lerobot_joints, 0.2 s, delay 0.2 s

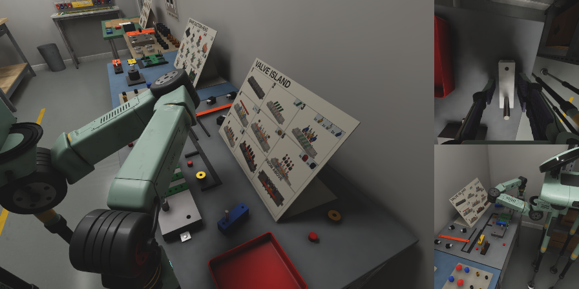R joints -10 105 79 131 71 88 -39, 409 -295 30, 0 0 -100, -99 -13 0, 42. Torso joints 617. Base. Camera 481 -460 517, 27 72 -64, 91 -40 -6
{"j1.pos": -10.4, "j2.pos": 105.3, "j3.pos": 79.0, "j4.pos": 131.2, "j5.pos": 71.1, "j6.pos": 88.0, "j7.pos": -39.4, "grip.pos": 35, "t1.pos": 617.5, "forward.pos": 0.0, "left.pos": 0.0, "turn_left.pos": 0.0}

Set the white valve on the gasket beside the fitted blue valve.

{"j1.pos": -10.4, "j2.pos": 105.4, "j3.pos": 79.0, "j4.pos": 131.2, "j5.pos": 71.2, "j6.pos": 88.0, "j7.pos": -39.6, "grip.pos": 19, "t1.pos": 617.5, "forward.pos": 0.0, "left.pos": 0.0, "turn_left.pos": 0.0}
